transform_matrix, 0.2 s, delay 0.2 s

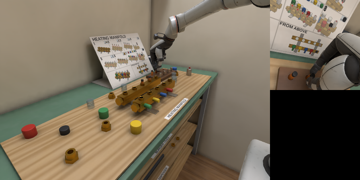R 742 -272 61, 0 0 -100, 93 -37 0, 0, tips 21 50 177, 23 80 178, 9 62 104, -14 57 93, -30 56 84. Base. Camera 209 499 321, 63 -66 -41, -73 -68 -2
matrix: 0.367 0.930 -0.002 0.742 0.930 -0.367 0.002 -0.272 0.001 -0.002 -1.000 0.061; gripper: 0.000; thumb: 0.021 0.050 0.177; index: 0.023 0.080 0.178; middle: 0.009 0.062 0.104; ring: -0.014 0.057 0.093; little: -0.030 0.056 0.084
base: 0.000 0.000 0.000

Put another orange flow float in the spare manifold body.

matrix: 0.367 0.930 -0.002 0.742 0.930 -0.367 0.002 -0.270 0.001 -0.002 -1.000 0.093; thumb: 0.022 0.065 0.172; index: 0.025 0.065 0.173; middle: 0.009 0.062 0.097; ring: -0.014 0.057 0.087; little: -0.029 0.057 0.078
